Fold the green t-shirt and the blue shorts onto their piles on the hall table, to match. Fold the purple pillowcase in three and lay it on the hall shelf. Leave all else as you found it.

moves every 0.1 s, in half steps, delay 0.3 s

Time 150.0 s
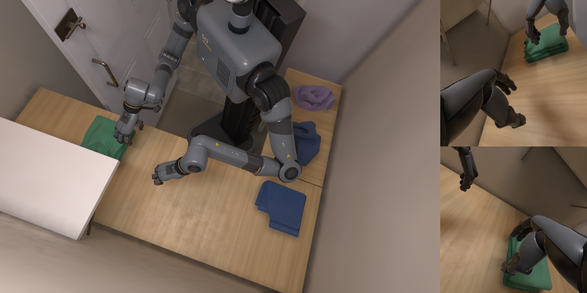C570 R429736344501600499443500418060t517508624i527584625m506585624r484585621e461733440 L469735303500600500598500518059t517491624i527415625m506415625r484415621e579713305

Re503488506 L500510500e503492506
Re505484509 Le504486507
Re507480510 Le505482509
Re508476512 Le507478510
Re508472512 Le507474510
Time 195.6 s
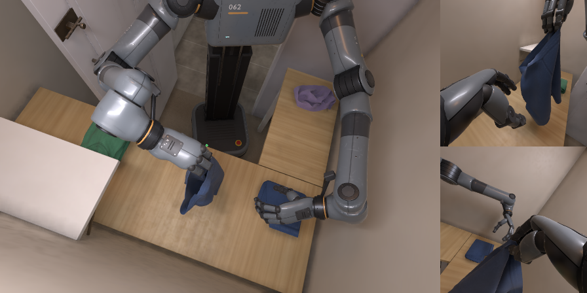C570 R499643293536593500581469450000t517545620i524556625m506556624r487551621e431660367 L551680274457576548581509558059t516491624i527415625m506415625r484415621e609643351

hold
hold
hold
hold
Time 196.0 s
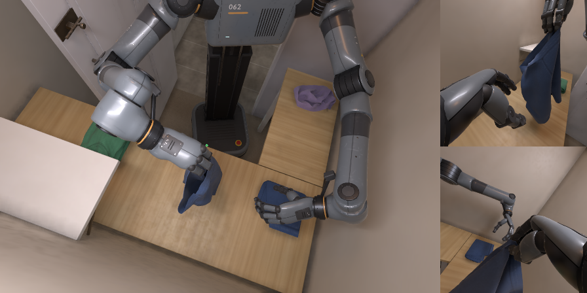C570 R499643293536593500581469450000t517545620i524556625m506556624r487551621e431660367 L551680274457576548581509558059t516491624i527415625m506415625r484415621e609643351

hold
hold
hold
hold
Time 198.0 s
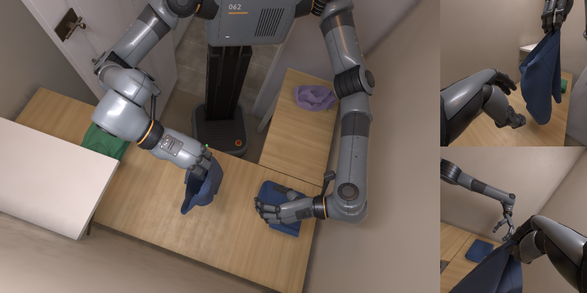C570 R499643293536593500581469450000t517545620i524556625m506556624r487551621e431660367 L551680274457576548581510558059t516491624i527415625m506415625r484415621e609643351

hold
hold
hold
hold
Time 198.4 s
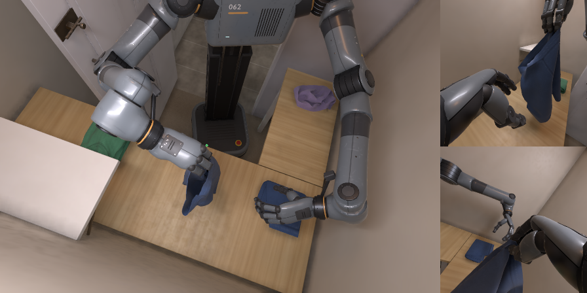C570 R499643293536593500581469450000t517545620i524556625m506556624r487551621e431660367 L551680274457576548581510558059t516491624i527415625m506415625r484415621e609643351

hold
hold
hold
hold
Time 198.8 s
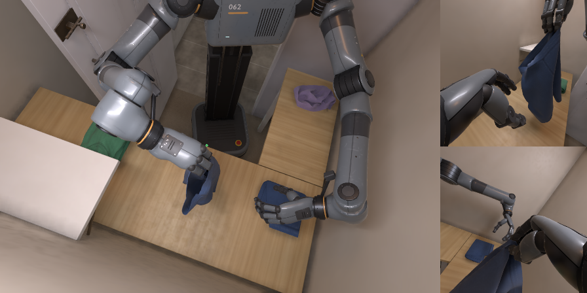C570 R499643293536593500581469450000t517545620i524556625m506556624r487551621e431660367 L551680274457576548581510558059t516491624i527415625m506415625r484415621e609643351

hold
hold
hold
hold
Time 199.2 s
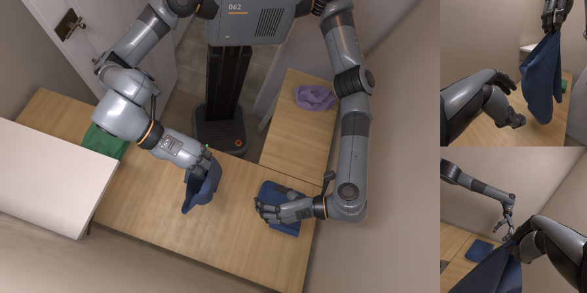C570 R499643293536593500581469450000t517545620i524556625m506556624r487551621e431660367 L551680274457576548581510558059t516491624i527415625m506415625r484415621e609643351

hold
hold
hold
hold
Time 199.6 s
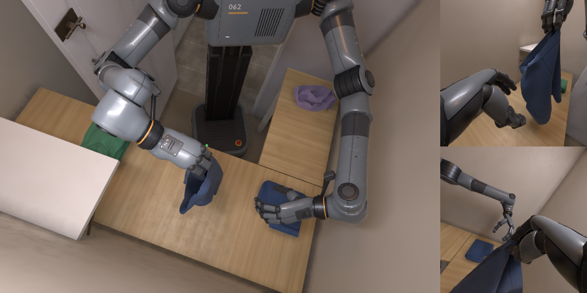C570 R499643293536593500581469450000t517545620i524556625m506556624r487551621e431660367 L551680274457576548581510558059t516491624i527415625m506415625r484415621e609643351

hold
hold
hold
hold
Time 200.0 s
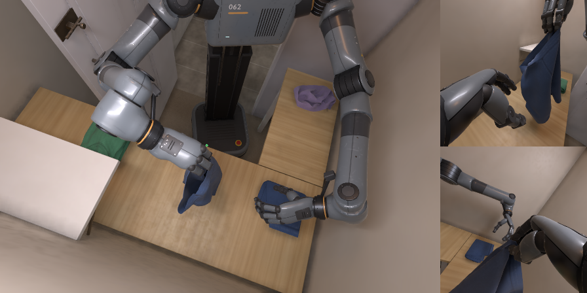C570 R499643293536593500581469450000t517545620i524556625m506556624r487551621e431660367 L551680274457576548581510558059t516491624i527415625m506415625r484415621e609643351

hold
hold
hold
hold
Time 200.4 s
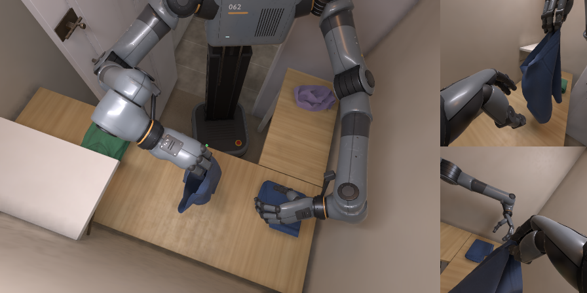C570 R499643293536593500581469450000t517545620i524556625m506556624r487551621e431660367 L551680274457576548581510558059t516491624i527415625m506415625r484415621e609643351

hold
hold
hold
hold
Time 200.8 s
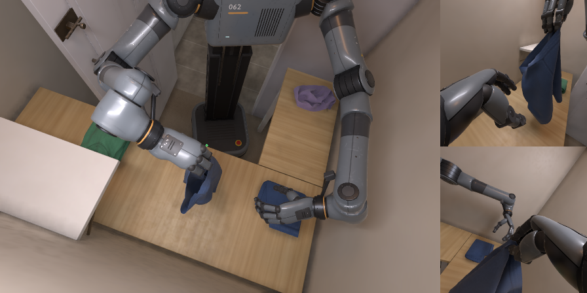C570 R499643293536593500581469450000t517545620i524556625m506556624r487551621e431660367 L551680274457576548581510558059t516491624i527415625m506415625r484415621e609643351

hold
hold
hold
hold
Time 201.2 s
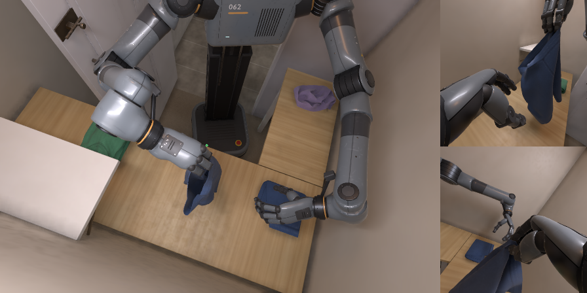C570 R499643293536593500581469450000t517545620i524556625m506556624r487551621e431660367 L551680274457576548581510558059t516491624i527415625m506415625r484415621e609643351

hold
hold
hold
hold
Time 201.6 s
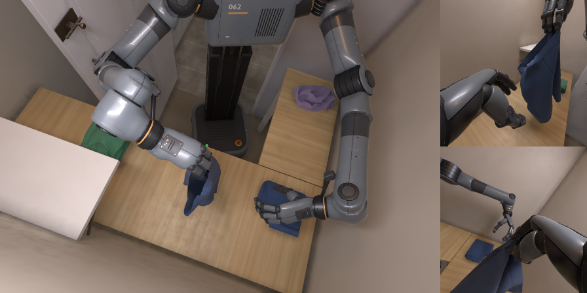C570 R499643293536593500581469450000t517545620i524556625m506556624r487551621e431660367 L551680274457576548581510558059t516491624i527415625m506415625r484415621e609643351

hold
hold
hold
hold
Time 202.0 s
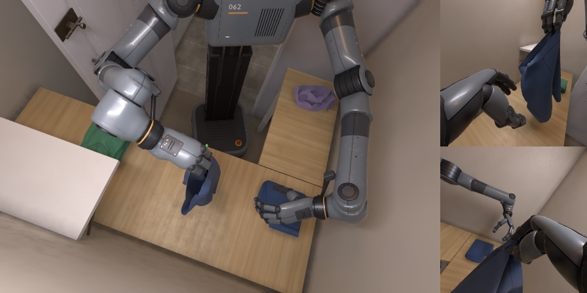C570 R499643293536593500581469450000t517545620i524556625m506556624r487551621e431660367 L551680274457576548581510558059t516491624i527415625m506415625r484415621e609643351

hold
hold
hold
hold
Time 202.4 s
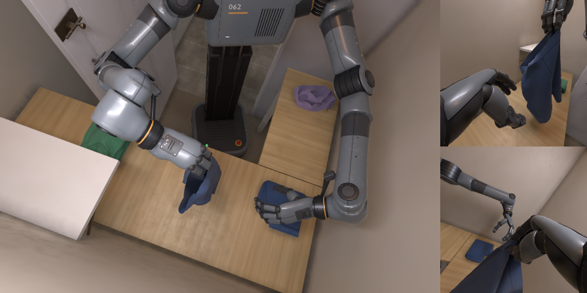C570 R499643293536593500581469450000t517545620i524556625m506556624r487551621e431660367 L551680274457576548581510558059t516491624i527415625m506415625r484415621e609643351

hold
hold
hold
hold
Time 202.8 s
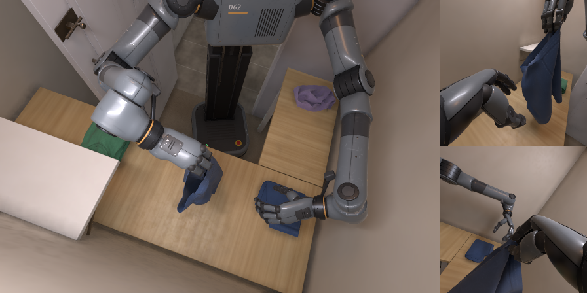C570 R499643293536593500581469450000t517545620i524556625m506556624r487551621e431660367 L551680274457576548581510558059t516491624i527415625m506415625r484415621e609643351

hold
hold
hold
hold
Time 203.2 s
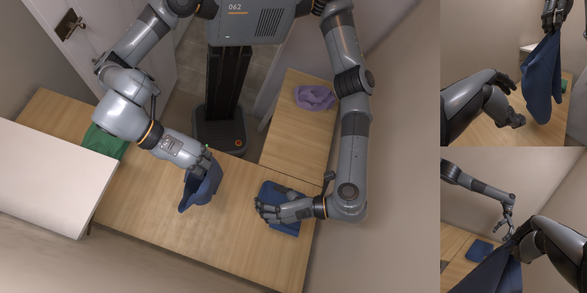C570 R499643293536593500581469450000t517545620i524556625m506556624r487551621e431660367 L551680274457576548581510558059t516491624i527415625m506415625r484415621e609643351

hold
hold
hold
hold
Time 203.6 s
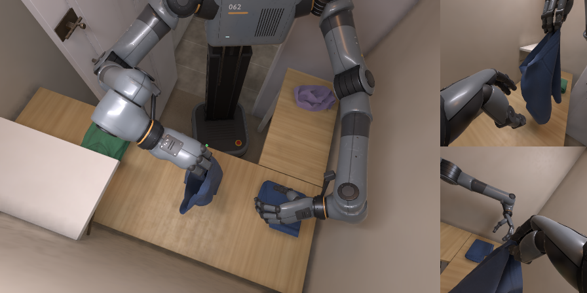C570 R499643293536593500581469450000t517545620i524556625m506556624r487551621e431660367 L551680274457576548581510558059t516491624i527415625m506415625r484415621e609643351

hold
hold
hold
hold
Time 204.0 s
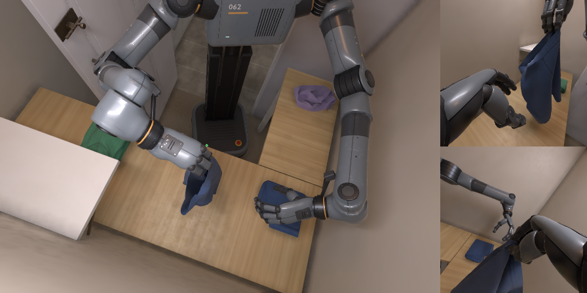C570 R499643293536593500581469450000t517545620i524556625m506556624r487551621e431660367 L551680274457576548581510558059t516491624i527415625m506415625r484415621e609643351

hold
hold
hold
hold
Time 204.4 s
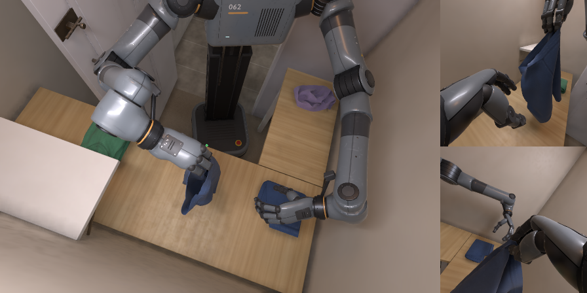C570 R499643293536593500581469450000t517545620i524556625m506556624r487551621e431660367 L551680274457576548581510558059t516491624i527415625m506415625r484415621e609643351

hold
hold
hold
hold
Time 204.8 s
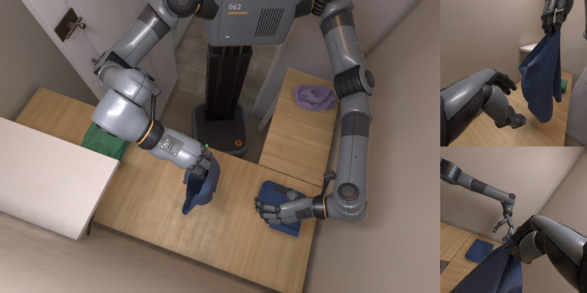C570 R499643293536593500581469450000t517545620i524556625m506556624r487551621e431660367 L551680274457576548581510558059t516491624i527415625m506415625r484415621e609643351

hold
hold
hold
hold
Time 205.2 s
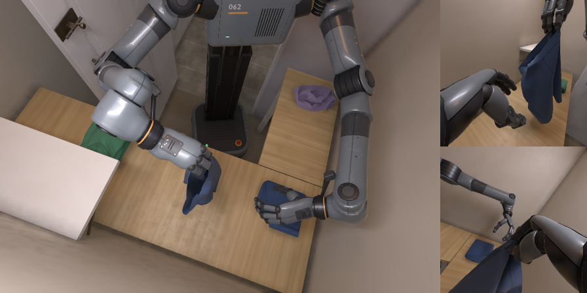C570 R499643293536593500581469450000t517545620i524556625m506556624r487551621e431660367 L551680274457576548581510558059t516491624i527415625m506415625r484415621e609643351

hold
hold
hold
hold
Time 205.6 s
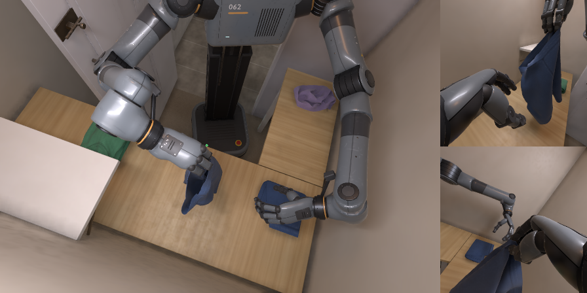C570 R499643293536593500581469450000t517545620i524556625m506556624r487551621e431660367 L551680274457576548581510558059t516491624i527415625m506415625r484415621e609643351

hold
hold
hold
hold
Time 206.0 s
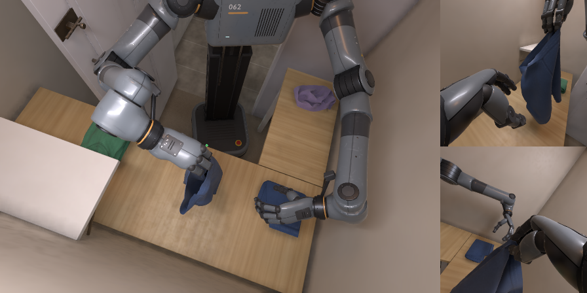C570 R499643293536593500581469450000t517545620i524556625m506556624r487551621e431660367 L551680274457576548581510558059t516491624i527415625m506415625r484415621e609643351

hold
hold
hold
hold
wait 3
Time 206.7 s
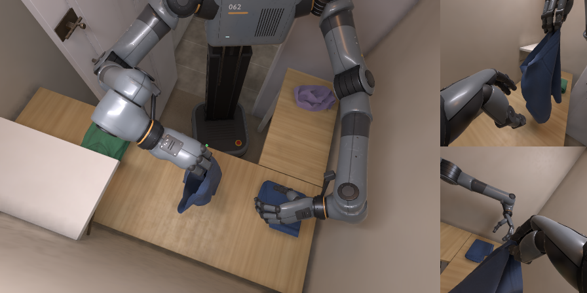C570 R499643293536593500581469450000t517545620i524556625m506556624r487551621e431660367 L551680274457576548581510558059t516491624i527415625m506415625r484415621e609643351

hold
hold
hold
hold
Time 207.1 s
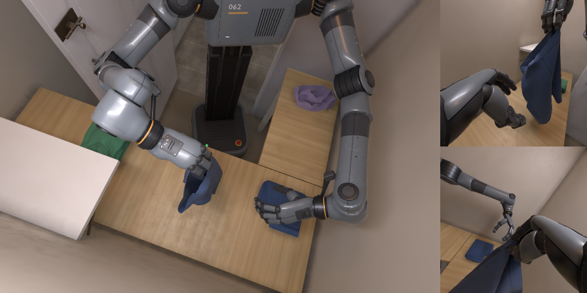C570 R499643293536593500581469450000t517545620i524556625m506556624r487551621e431660367 L551680274457576548581510558059t516491624i527415625m506415625r484415621e609643351

hold
hold
hold
hold
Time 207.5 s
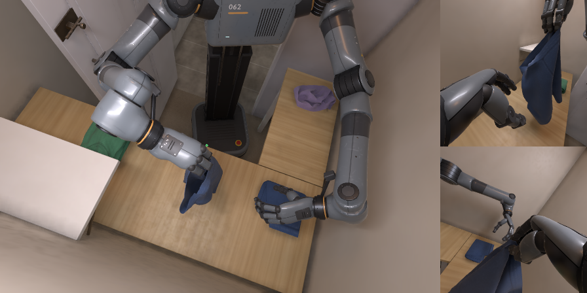C570 R499643293536593500581469450000t517545620i524556625m506556624r487551621e431660367 L551680274457576548581510558059t516491624i527415625m506415625r484415621e609643351

hold
hold
hold
hold
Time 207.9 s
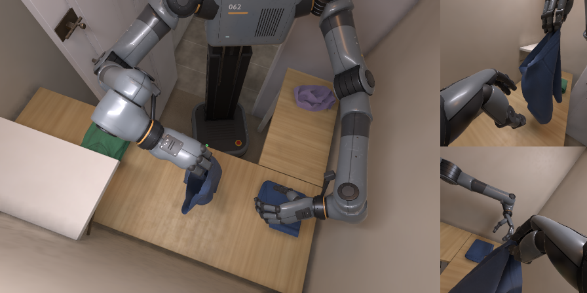C570 R499643293536593500581469450000t517545620i524556625m506556624r487551621e431660367 L551680274457576548581510558059t516491624i527415625m506415625r484415621e609643351

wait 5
R500506503500498500500 L500506503
R498506507500496500500 L498506504t500499500i500501500
R498506513500492500500 L496506504t501497500i500502500m500501500
R497508517500490500500 L493506507500502497500t500499500r500501500
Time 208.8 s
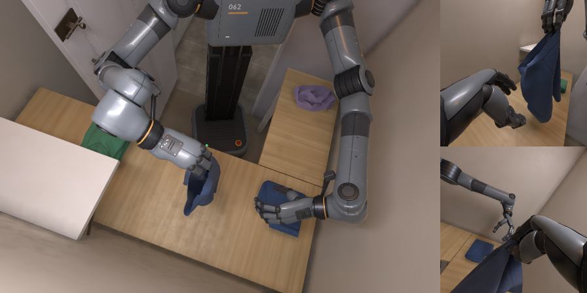C570 R499643293536593500581469450000t517545620i524556625m506556624r487551621e431660367 L551680274457576548581510558059t516491624i527415625m506415625r484415621e609643351

R495508521500486500500 L491506511t500497500i500502500m500502500
R495510524500482500500 L490504512500502500500t500492500i500505500m500503500r500503500
R495510527500480500500 L488504514500504500500t500499500i500501500m500501500r500502500
R496510531500478500500 L487502515t500495500i500504500m500503500r500503500e511498503
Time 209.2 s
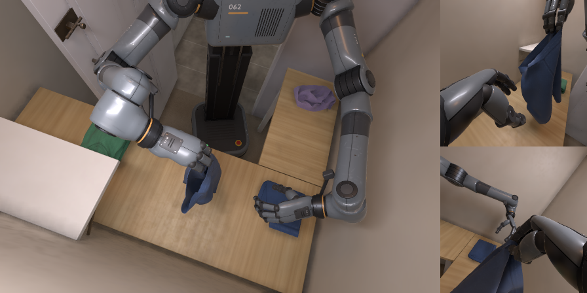C570 R499643295535593502583469454000t517545620i524556625m506556624r487551621e431661368 L550680275458577548581509558057t517490624i527417625m506416625r484416621e610644351

R495510532500478500500 L487502518499504499500t500502500i500501500m500502500
R493510534500476500500 L487502518499504499500t500499500i500502500m500503500r500502500
R492508538500474500500 L487504518501504499500t500498500i500502500m500501500r500502500
R492506538500474500500 L485502517501504499500t500498500m500503500r500503500
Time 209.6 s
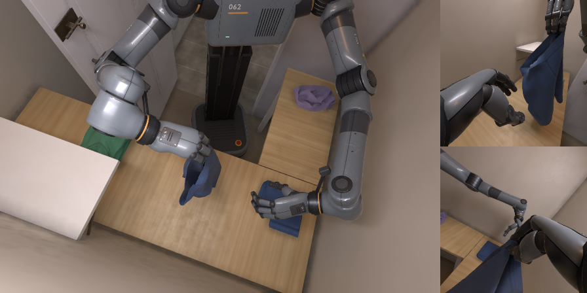C570 R498644301535593507589469467000t517545620i524556625m506556624r487551621e431661368 L547679278459577549583508556050t517486624i527420625m506418625r484418621e613644352

R493508537501474501500 L484502518499504499500t500496499i500503500m500502500
R493508537501474501500 L485502517499504499500t500498500m500502500r500502500
R495508535501474499500 L485502517t500497500i500502500r500502500
R495508535501474499500e491490503 L485502517500504500500t500493499i500504499m500503499r500503500
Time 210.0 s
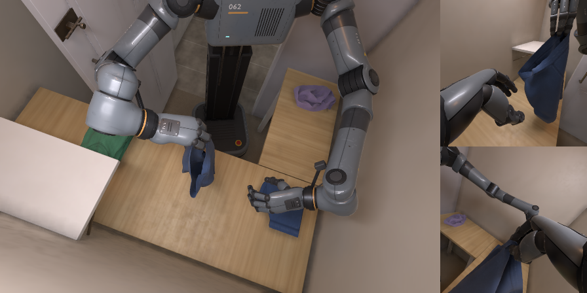C570 R496644309533594513594469485000t517545620i524556625m506556624r487551621e431662369 L544678282462577550584507553046t517484624i526422625m506421625r485421621e614645353

R493510534501476501500e480476505 L485504517499504499500t500499500i500501500m500501500
R492510532501478501500e476474509 L484502515500504497500t500495499i500503500m500502500r500503500
R495508530500480500500e481480509 L487504512t500502500i500500501
R496508525500482500500e489486505 L490504512500502500500t500498500i500501500
